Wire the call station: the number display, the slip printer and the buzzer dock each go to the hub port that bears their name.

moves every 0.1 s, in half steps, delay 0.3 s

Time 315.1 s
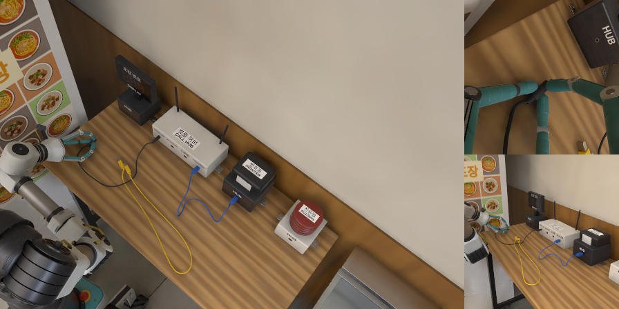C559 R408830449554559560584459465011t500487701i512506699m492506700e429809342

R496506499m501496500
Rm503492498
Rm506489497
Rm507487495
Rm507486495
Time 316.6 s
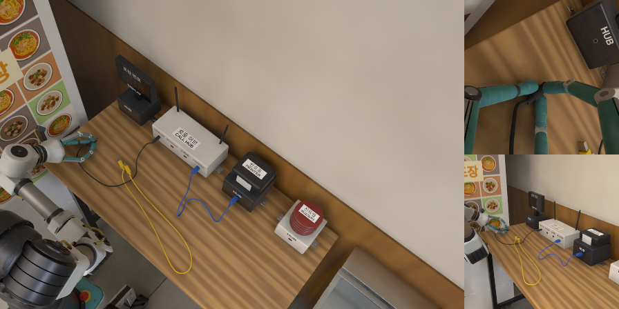C559 R408830449555557561583458463008t500488700i507504700m490505700e429809342

hold
Ri505503499
hold
hold
Ri507504500
Ri506504501
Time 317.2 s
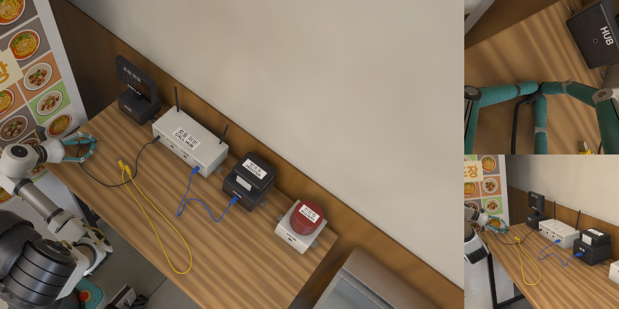C559 R408830449555557561583458463008t500488700i507504699m490505700e429809342

Ri504502501
hold
hold
hold
R498500499
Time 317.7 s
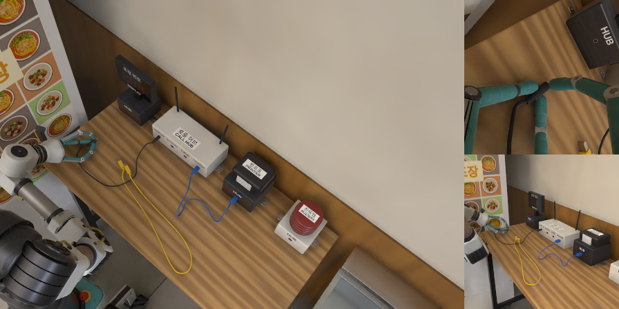C559 R408830449555557561583458463014t500488700i515509700m490505700e429809342

R499498497
R499494497
R499490497
R499482497
R498478499t500506498m507491496e491502497
R498482499t500507498
hold
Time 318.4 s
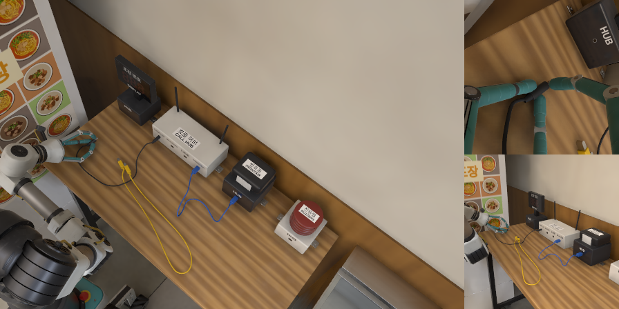C559 R408830449555557561583458464015t500486701i515509700m490503700e429809342

hold
hold
R498504499m506491496
R497510501
R497514501
R497514501
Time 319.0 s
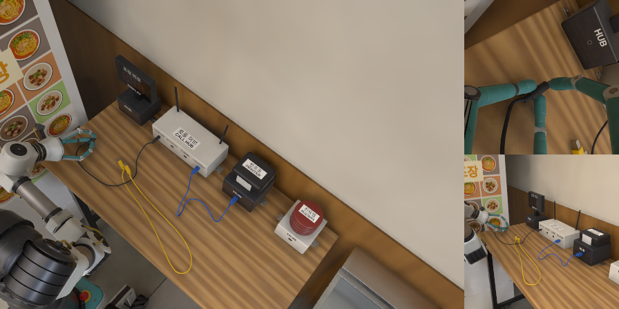C559 R408827449555557561583458464015t500486701i515509700m490503699e428809342

hold
hold
hold
hold
Rt500494500m494504500
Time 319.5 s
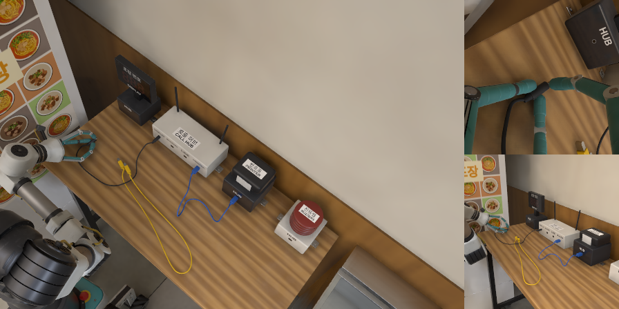C559 R408830449555557561583458464015t500486701i515509700m490503699e428810341

Rt500495499m495503499
Rm495503499
Rt500494500m498501500
Rt500493501m500500501
Rt500492502m501499501
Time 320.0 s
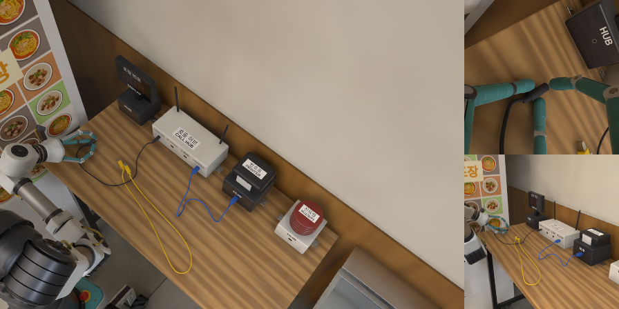C559 R408830449555557561583458464021t500483700i515509700m486506698e428810341

Rt500496502
Rt500500502m501499500
Rt500502502
Rt500503502
hold
Rt500499500
Rt500496498
hold
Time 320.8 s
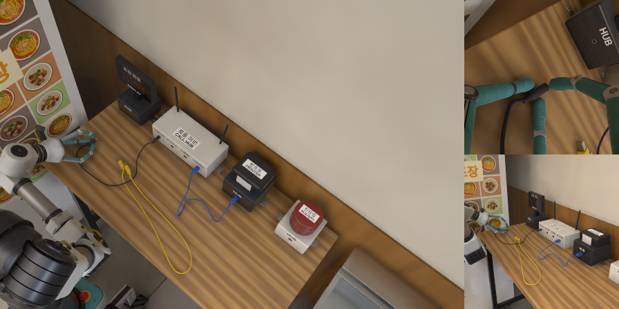C559 R408830449555557561583458464020t500484702i515509700m486505699e427810341

R496500499500504500500t500496498
R494498498500510500500t500494500
R492498497500516500500t500494501
R492500497500520500500t500496502
R492502497500516500500t500502502
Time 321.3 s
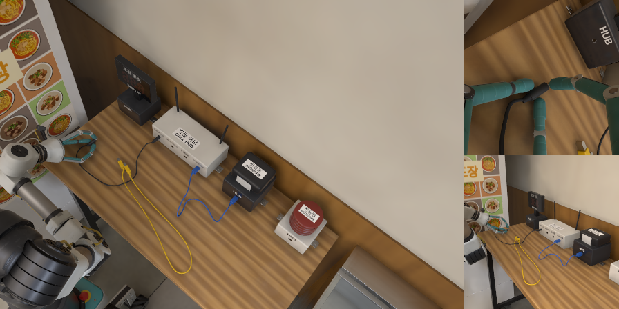C559 R408830449556557560583458462021t500481699i515509700m486505699e426809341

R494502498500510500500t500504502
hold
Rt500501501
Rt500497501
Rt500494500
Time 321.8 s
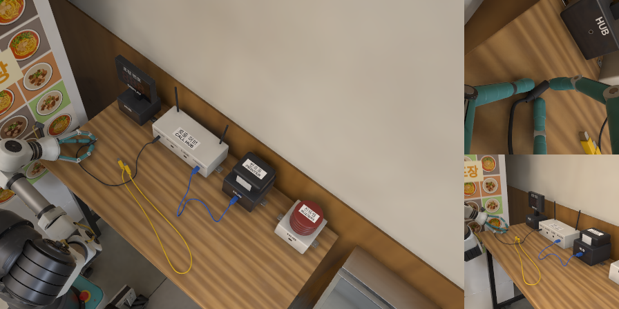C559 R407830448561557555579459454020t500484701i515509700m486505699e421808343

Ri493496499
Rt500495499
Rt500494499i494496499
Rt500493500
Rt500493502
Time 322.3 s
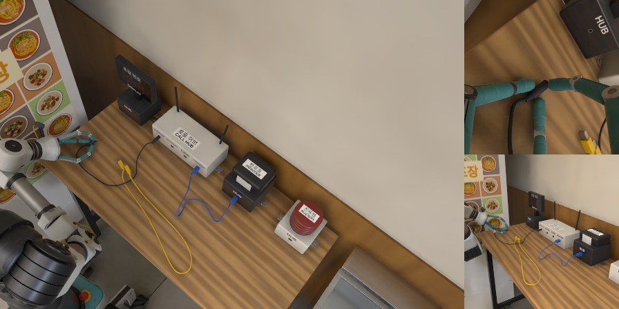C559 R408830448562557554579459454016t500483700i510506699m486505699e421808343

Rt500497502
Rt500501502
Rt500503501
Rt500503501
Rt500501501
Rt500498501
Rt500494501
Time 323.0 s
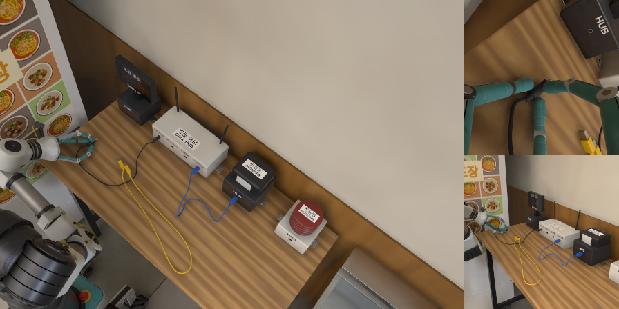C559 R407830448562557554579459454014t500484701i508504699m486505699e421808343

Rt500491501
hold
Rt500491500
hold
Rt500492501i492496497
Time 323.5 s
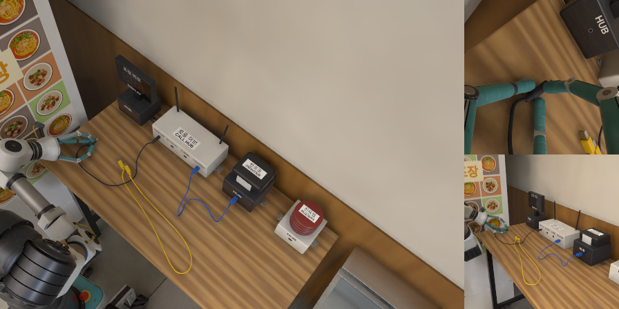C559 R408830448562557554579459454015t500483701i508504699m486505699e421808343

Rt500493502
Rt500497502
Rt500500502
Rt500502502
hold
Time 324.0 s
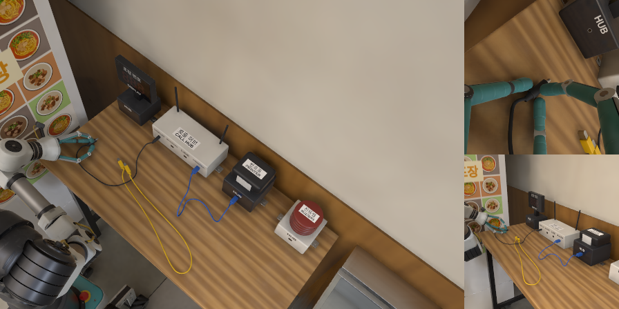C559 R408830448562557554578459454012t500480700i502501697m486505699e421808343

Rt500499501
Rt500497500i499499499
Rt500494499i498499499
Rt500496499i498498499
Rt500495499
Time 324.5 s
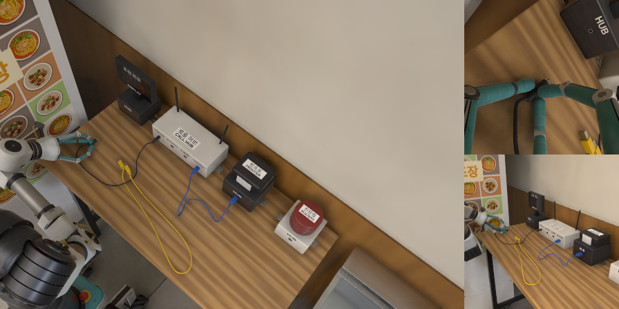C559 R407830448562557554579459454009t500484702i501501696m486505699e421808343

Rt500494500
Rt500494501
Rt500497502i499499500
Rt500501502
Rt500504502i499500500
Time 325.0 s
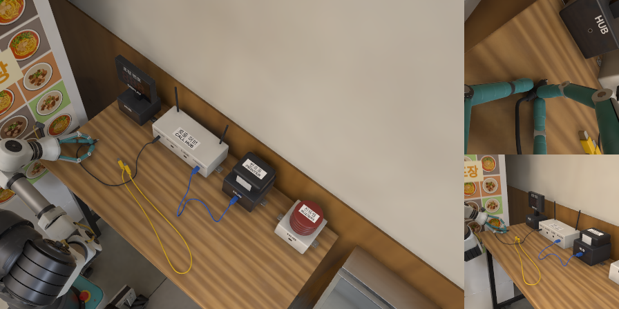C559 R408830448562557554579459454010t500481699i500500696m486505699e421808343

Ri499500500
Rt500501501
Rt500497501i500499499
Rt500494500
R498502499t500495499i500498498
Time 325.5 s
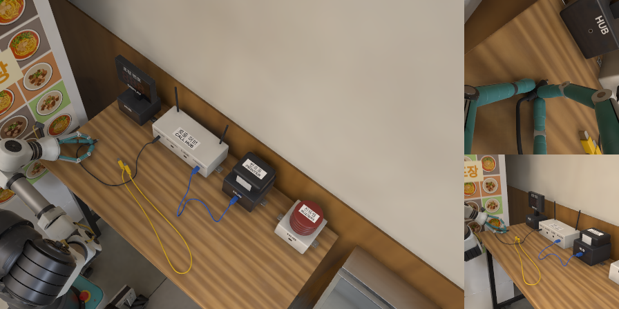C559 R407830448562557554579459454008t500485702i500501697m486505699e421808343

R498504499
Rt500494499
Rt500493501i499499501
Rt500491503i498500502
Rt500495503i497500502
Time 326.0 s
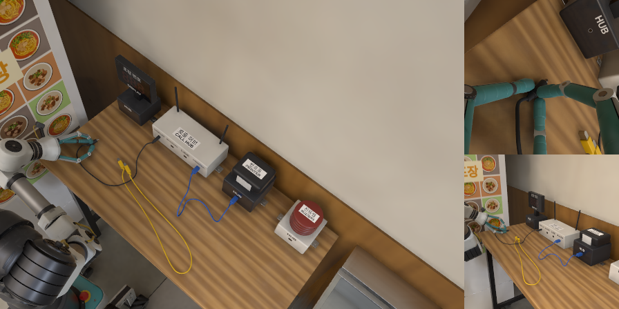C559 R408830448562557554579459454009t500483700i501500695m486505699e421808343

Rt500497503i497500501
Rt500502501i497500499m502502500
Rt500510498i498499498m506499501
Ri500500498
Rt500508498i501498498m504498500
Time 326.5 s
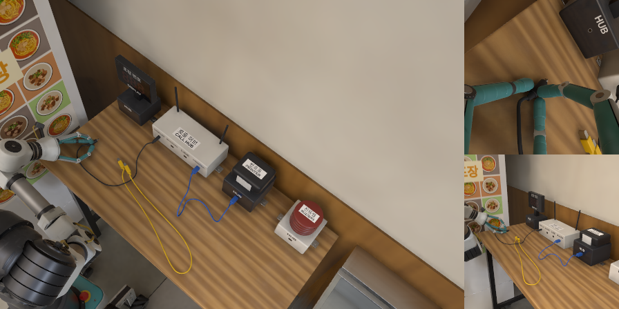C559 R407830448562557554579459454009t500482701i500501698m486505699e421808343

Ri500496498m505497499
Rt500507498i499493497m507495497
Ri497492497m509492496
Ri495493498m509490496
Ri494496500m508489496
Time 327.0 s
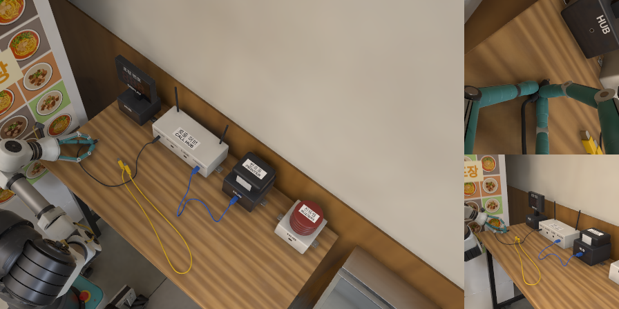C559 R407830448562557554579459454004t500489700i502502696m490507701e421808343

Ri494499501m508489496
hold
hold
Rm502498499
Rm503496499
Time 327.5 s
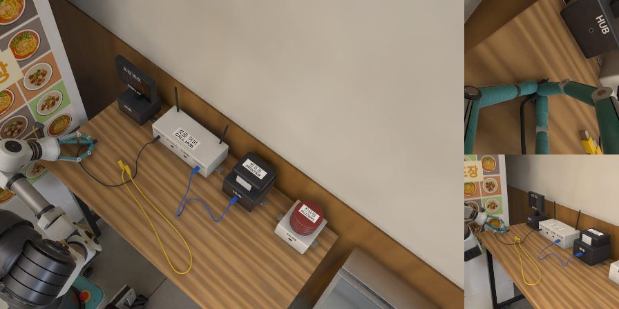C559 R407830448562557554579459454004t500489700i503498697m491506700e421808343

R500504500i494498499m504495498
R498506499i494496498m506492496
R498508499t500507498m507490496
Rm508489496
R498508499
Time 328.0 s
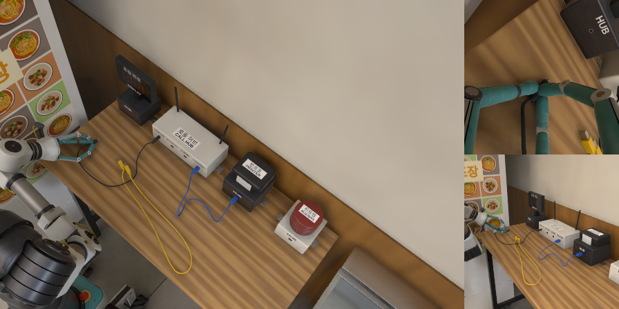C559 R407830448562557554579459454003t500489700i502500698m491507700e421808343

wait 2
Ri507504501m502496499
Ri506503500m502494498
Ri506503500m503492498
Ri507504501m503488497
Ri508505502m505486497
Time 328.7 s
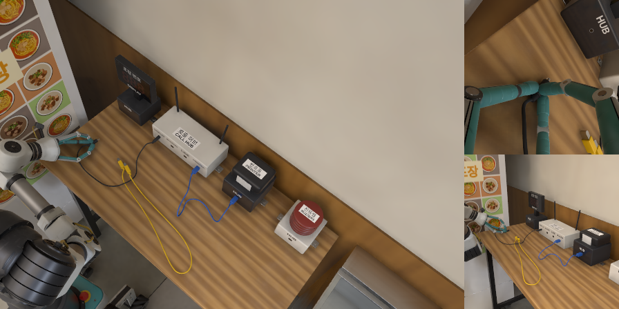C559 R407831448562557554579459454005t500490700i505501698m492508700e420808343

Ri505503501
hold
hold
hold
R501500498
R501496498
